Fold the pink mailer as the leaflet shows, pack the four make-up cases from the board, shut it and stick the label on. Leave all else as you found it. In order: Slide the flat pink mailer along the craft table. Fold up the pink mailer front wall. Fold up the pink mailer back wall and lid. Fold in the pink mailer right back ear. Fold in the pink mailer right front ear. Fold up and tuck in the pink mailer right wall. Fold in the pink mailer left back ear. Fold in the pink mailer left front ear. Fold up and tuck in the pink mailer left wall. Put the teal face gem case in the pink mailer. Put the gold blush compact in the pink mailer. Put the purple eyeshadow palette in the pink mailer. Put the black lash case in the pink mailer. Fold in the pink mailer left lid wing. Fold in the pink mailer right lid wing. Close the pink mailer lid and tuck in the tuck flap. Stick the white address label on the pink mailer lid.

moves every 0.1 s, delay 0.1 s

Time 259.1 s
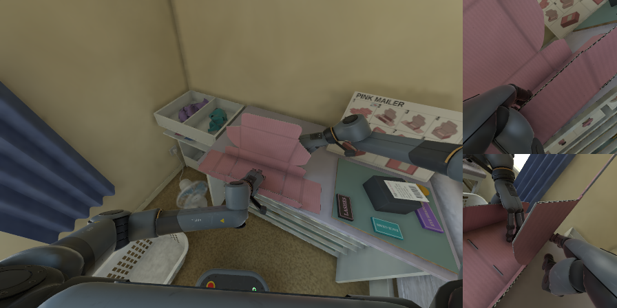C548 R575627361492599508403491523049t528582593i533643597m506653601r478644597e619550276 L528648334510597520449522417096t517513622i529393623m506393624r482393621e423608282 E503548

R492506494506497495500
R492506495506496495500
R493507495506496495500
R493508495506497496500
R493510495507499497500
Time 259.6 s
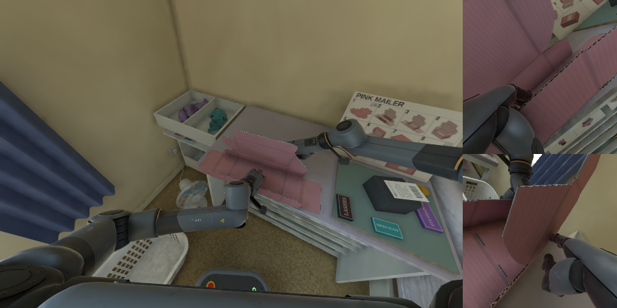C548 R571629358500598520402497517050t528582593i533643596m506653601r478644597e621548272 L528648334510597520449522417096t517513622i529393623m506393624r482393621e423608282 E503548

R494511494508499497500
R495511492508499498500
R496510492507499498500
R498507496505500499500
Lm500523503
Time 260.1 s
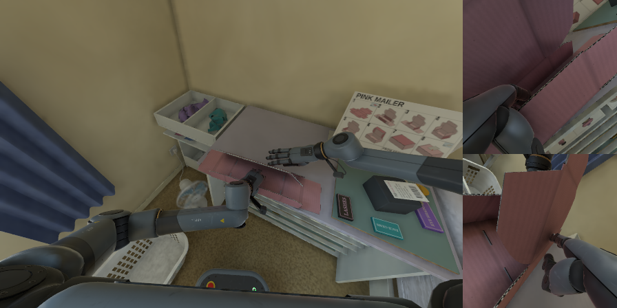C548 R568633354504594533401499516050t528582593i533643596m506653601r478644597e623548267 L528648335510597520449522417096t517513622i529393623m506393624r482393621e423608282 E503548

R501502502
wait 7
Lm500523504
hold
hold
Lm500524503
hold
hold
hold
hold
hold
Lm500524502
hold
hold
hold
hold
hold
hold
Lm500523502
hold
hold
hold
hold
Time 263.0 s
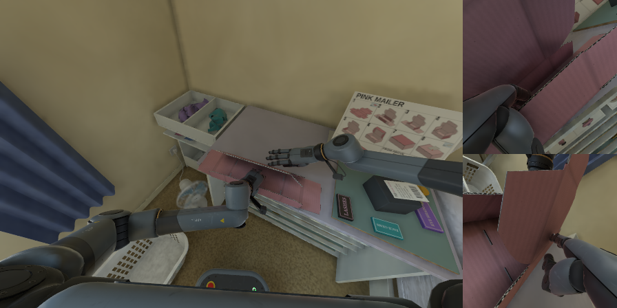C548 R568633354504594534401498516050t528582593i533643596m506653601r478644597e624548266 L528648334510597520449522417096t517513622i529393623m506393624r482393621e423608282 E503548

hold
hold
hold
hold
hold
hold
hold
hold
Lm500523503
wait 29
Lm500524503
hold
hold
hold
hold
hold
hold
hold
hold
hold
hold
hold
hold
hold
hold
hold
hold
hold
hold
hold
hold
hold
R501503501
R500505499501500499500
R499506498
R499506497502499499500
R499506497502499499500
R499506497502500499500
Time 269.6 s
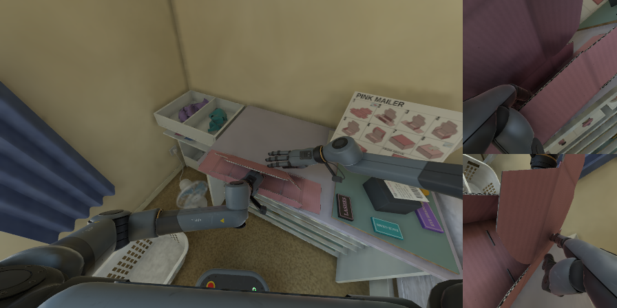C548 R567635352504593536401498516050t528582593i533643596m506653601r478644597e624549265 L528648334510597520449522417096t517513622i529393623m506393624r482393621e423608282 E503548

R499506497502500499500
R499506497502500500500
R499506497502500500500
R499506497502500499500
R499506497502499499500
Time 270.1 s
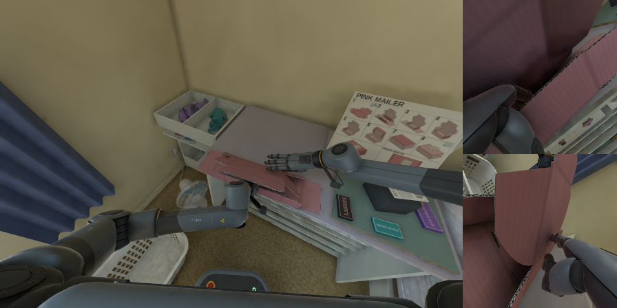C548 R566636350505592540401498517050t528582593i533643596m506653601r478644597e625550263 L528648334510597520449522417096t517513622i529393623m506393624r482393621e423608282 E503548

hold
R501502502500500500500
R501501502499499499500
hold
hold
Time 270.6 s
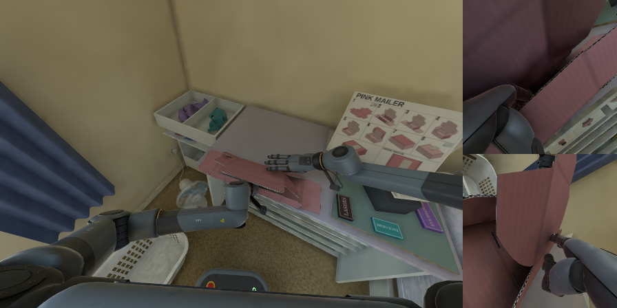C548 R566636350505591541402497518050t528582593i533643596m506653601r478644597e625550262 L528648334510597520449522417096t517513622i529393623m506393624r482393621e423608282 E503548

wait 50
Lm500525503
hold
hold
hold
hold
hold
hold
hold
hold
hold
hold
hold
hold
hold
hold
hold
hold
hold
hold
hold
hold
hold
hold
hold
hold
hold
hold
hold
hold
hold
hold
hold
hold
hold
hold
hold
hold
hold
hold
Lm500524503
hold
hold
hold
hold
hold
hold
hold
hold
hold
hold
hold
hold
hold
hold
hold
hold
hold
hold
hold
hold
hold
hold
hold
hold
Lm500525503
hold
hold
hold
hold
R507499506496498499500
R514495510493497499500
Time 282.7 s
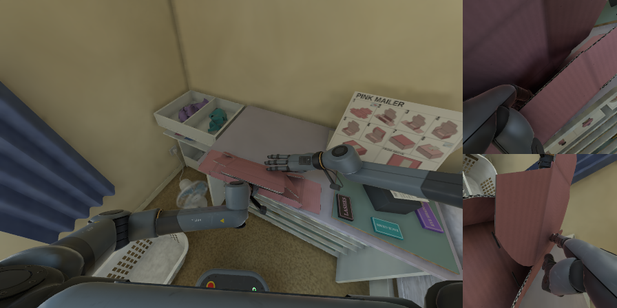C548 R566636350505591540401498517050t528582593i533643596m506653601r478644597e625550262 L528648334510597520449522417096t517513622i529393623m506393624r482393621e423608282 E503548

R517494513491498500500
R517494514490499501500
R516495515490500502500
R516497516489501502500
R517499516488502503500
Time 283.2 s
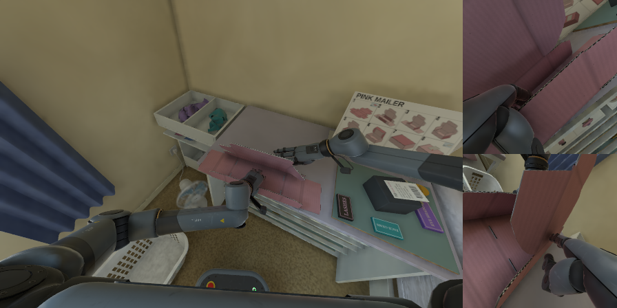C548 R574633356502597525401498515050t528582593i533643596m506653601r478644597e623549268 L528648334510597520449522417096t517513622i529393623m506393625r482393621e423608282 E503548

R518502514488502504500
R517506512490503505500
R517510510491503505500
R517513508493503504500
R516513507495503503500
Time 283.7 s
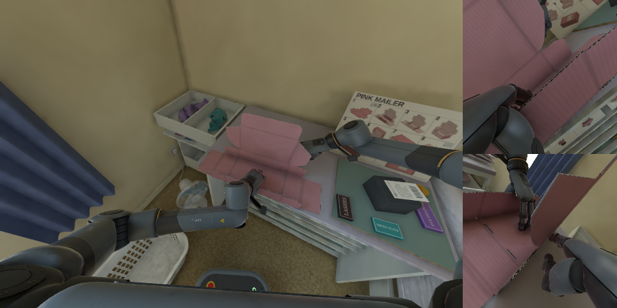C548 R583635361495600506402494520050t528582593i533643596m506653601r478644597e618553277 L528648334510597520449522417096t517513622i529393623m506393625r482393621e423608282 E503548

R516513506497502502500
R516514506498502502500
R516514505
R516514505
R516515503
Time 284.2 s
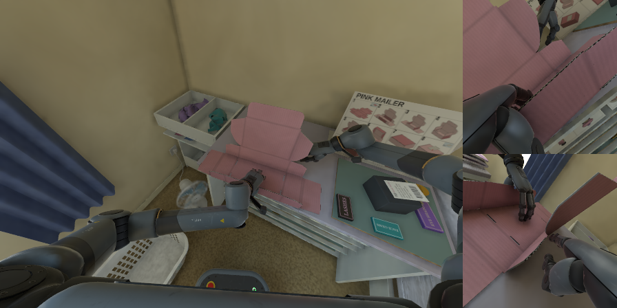C548 R591641362491600502403491524050t528582593i533643596m506653601r478644597e615560280 L528648334510597520449522417096t517513622i529393623m506393625r482393621e423608282 E503548

R515514502
R509510502
hold
Lm500524503
hold
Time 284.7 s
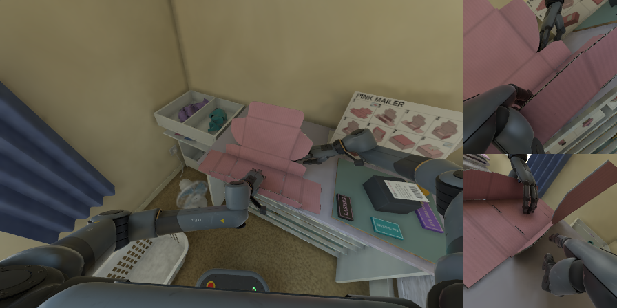C548 R595646363491600502403491524050t528582593i533643596m506653601r478644597e613564282 L528648334510597520449522417096t517513622i529393623m506393625r482393621e423608282 E503548

hold
hold
hold
hold
hold
hold
hold
hold
hold
hold
hold
hold
hold
hold
hold
hold
hold
hold
hold
hold
hold
Lm500524502
hold
hold
hold
L499520496
hold
Lm500524503
hold
hold
hold
Lm500524503
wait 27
R507503498 L496515500
R513504495 L492512503
R515504494 L486511505m500524503
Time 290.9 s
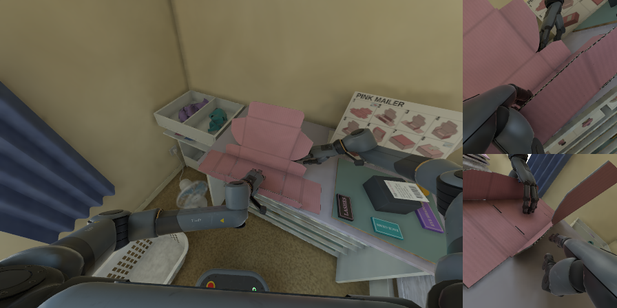C548 R596646362491600502403491524050t528582593i533643596m506653601r478644597e613564281 L528648334510598519448522417096t517513622i529393623m506393625r482393621e423608282 E503548

R514504494 L480512505m500522502
R512503494 L475514505
R510503495 L474514506m500518501
R511504495 L474514506m500517501
R512505495 L476514505495497503500m500515501
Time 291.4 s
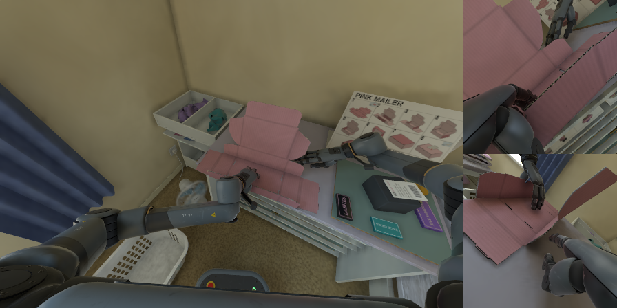C548 R603647358491600502403491524050t528582593i533643596m506653601r478644597e614565279 L521647337510598517446520418096t517513622i529393623m506398626r482393621e416605282 E503548

R508503497 L483514503m500513501
Lm500512502
R500501501 Lm500511502
R501502501 L495514501m500509502
Lm500509502
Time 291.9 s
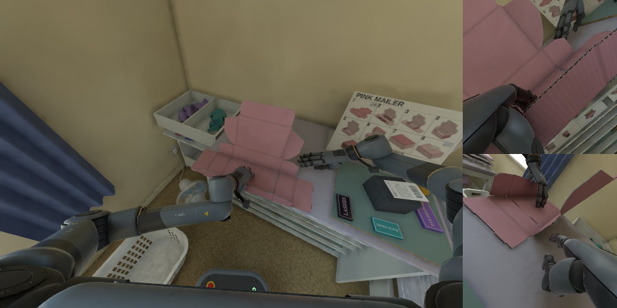C548 R607648357491600502403491524050t528582593i533643596m506653601r478644597e615566278 L516647338510598518446520418096t517513622i529393623m506399625r482393621e412604280 E503548

Lm500507502
Lm500506502
Lm500505502
Lm500504502
hold
Lm500503501
Lm500502501
Lm500501501
R500501501
R498501499 Lm500500501
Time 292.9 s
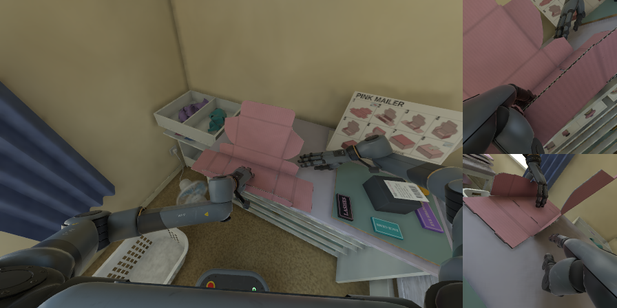C548 R607648356491600502403491524050t528582593i533643596m506653601r478644597e615566278 L516648337509598517447520418096t517513622i529393623m506397625r482393621e412604280 E503548

R496501496
R495502493 Lm500499502
R494502492500501500500 Lm500498502
R494501493
R495501493 Lm500500501
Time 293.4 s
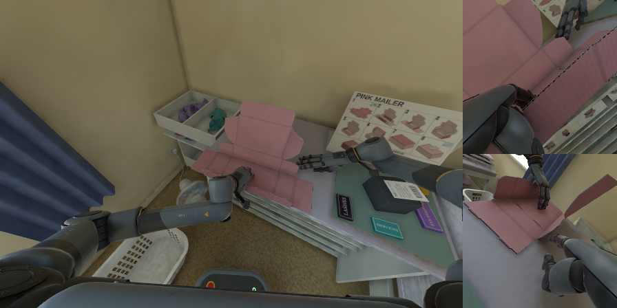C548 R605648353491600502403491524050t528582593i533643596m506653601r478644597e618563274 L516648337509598517447520418096t517513622i529393623m506394625r482393621e413604280 E503548

R495502493
R495502493 Lm500500501
R495501493
R496501493
R497501493
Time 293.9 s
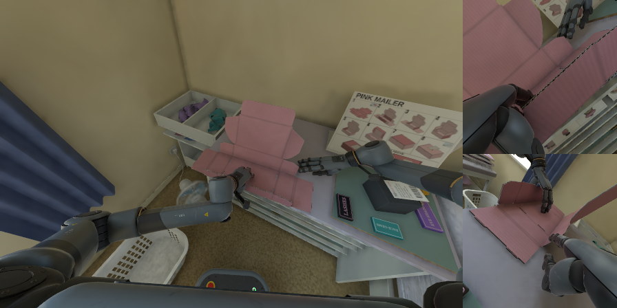C548 R602648348492600502403491524050t528582593i533643596m506653601r478644597e621560270 L516648337509598517447520417096t517513622i529393623m506393624r482393621e413604280 E503548

R497502493
R497502495
R499502499500501500500
hold
hold
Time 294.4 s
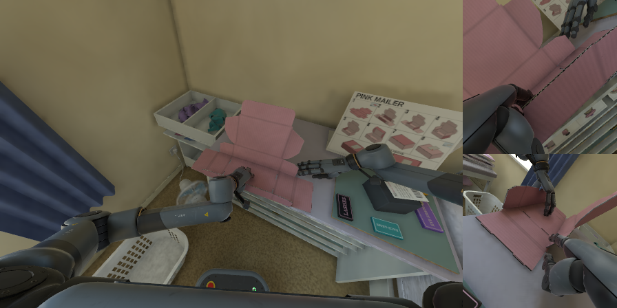C548 R600648345492600503404491525050t528582593i533643596m506653601r478644597e623558266 L516648337509598517447520417096t517513622i529393623m506393624r482393621e413604280 E503548

hold
Lm500500502
hold
R500501502
hold
R500501502 Lm500500501
hold
hold
hold
Lm500500501
hold
hold
hold
hold
hold
hold
Lm500501501
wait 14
Lm500502501
Lm500502502
hold
hold
hold
hold
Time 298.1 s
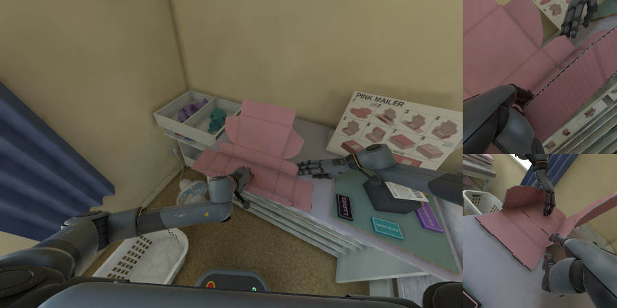C548 R600648345492600503404491525049t528582593i533643596m506653602r478644597e623558266 L516648337509598517447520417096t517513622i529393623m506393624r482393621e413604280 E503548

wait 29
Lm500502501
hold
hold
Lm500503502
hold
hold
hold
hold
hold
R501501503 L497511503
R503501507 L497508503
R505501512 L497504503
R506502514 L497500503
R506502513 L496498504496499502500e499493508
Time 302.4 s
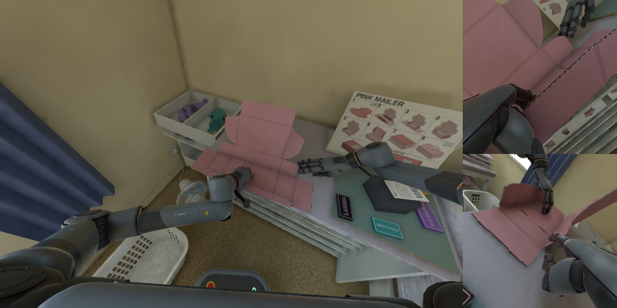C548 R602647347491600503404491525049t528582593i533643596m506653601r478644597e622559268 L515647337508598516447518417096t517513622i529393623m506393625r482393621e412604280 E503548

R506501512 L493498503
R505500512 L491499503
R500500510 L490499503
R494500508 L490499504m500501500
R491500507 L490499503m500499499
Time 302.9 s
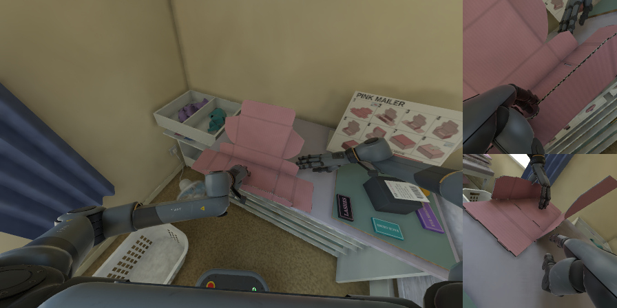C548 R603648353491600502404491525050t528582593i533643596m506653601r478644597e618563273 L511646339507599513448515416096t517513622i529393623m506395626r482393621e410601281 E503548

R489500507 L490500503m500498499
R488500506 L490500503m500498499
R488500506 L491500503
R492500504 L494500502
hold
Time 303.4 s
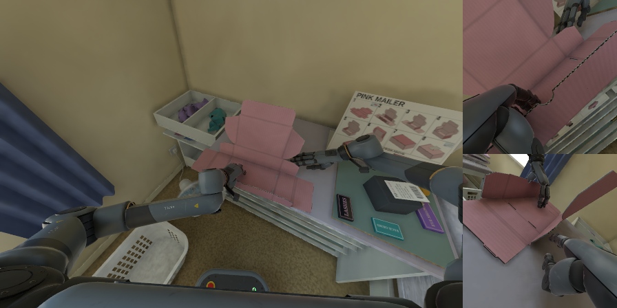C548 R597648357491600502404491525050t528582593i533643596m506653601r478644597e617563275 L506646340507599513448514416096t517513622i529393623m506393625r482393621e406599279 E503548

hold
hold
hold
L500500500
R500499498
hold
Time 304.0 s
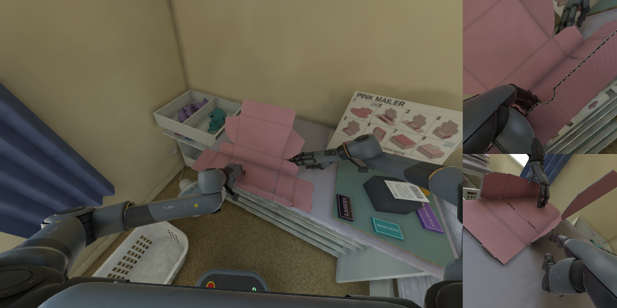C548 R597648357491600502404491525050t528582593i533643596m506653601r478644597e617563275 L506646340507599513448514416096t517513622i529393623m506393625r482393621e406599279 E503548

R500499499
hold
hold
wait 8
R498500496
R497500494
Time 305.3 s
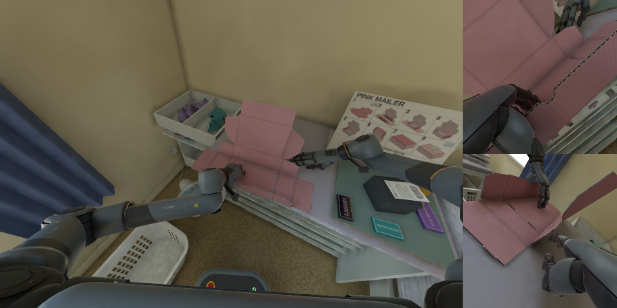C548 R597648356491600502404491525050t528582593i533643596m506653601r478644597e617563275 L506646340507599513448514416096t517513622i529393623m506393625r482393621e406599279 E503548

R497500493e504493496
R497500493
R496499493
R497500493
R496500493
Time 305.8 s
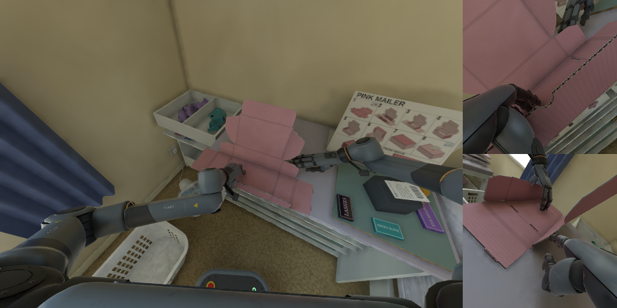C548 R595647352492600502404491525049t528582593i533643596m506653601r478644597e619560272 L506646340507599513448514416096t517513622i529393623m506393625r482393621e406599279 E503548

R496500492
R497500493
R496500493
R496499493
R497499493
